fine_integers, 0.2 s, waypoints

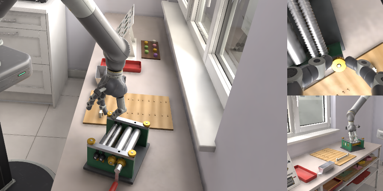R 485 229 144, -1 -4 -100, -98 20 0, 21, tips 0 -17 175, 30 95 176, 0 28 178, -30 95 176. Base. Camera 962 -596 858, -32 78 -54, 89 44 10
48496,22884,14423,19639,-24076,336,2122,0,-1683,17522,3034,9519,17638,0,2769,17778,-3034,9541,17616,0,0,0

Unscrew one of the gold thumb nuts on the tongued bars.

48463,23089,14516,20907,-23053,244,294,0,42,16746,3034,9508,17646,0,-49,16707,-3034,9584,17607,1,0,6
